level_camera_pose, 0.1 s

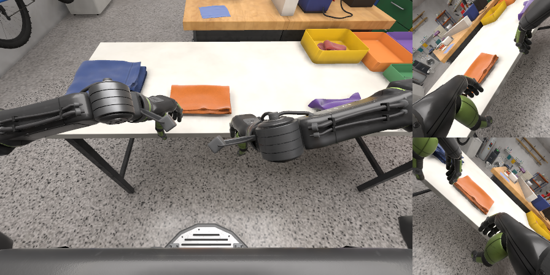R 91 428 279, 0 100 7, -14 -7 99, 46, tips 15 16 125, 21 77 125, 4 77 125, -13 78 122, -28 80 109. L -106 414 328, 2 100 4, -44 5 -90, 59, tips 15 -10 125, 21 -84 125, 4 -84 125, -13 -85 122, -28 -87 109. Base. Head 0 55. Camera 507, 0 82 57, 100 0 0
R523607320500600507486493599046t500500500i500500500m500500500r500500500l500500500 L473604332502600504456505410059t500500500i500500500m500500500r500500500l500500500 B500500500 E500500

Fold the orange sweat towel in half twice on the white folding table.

L475603339503600504446505416068t500506500i500495500m500495500r500495500l500495499
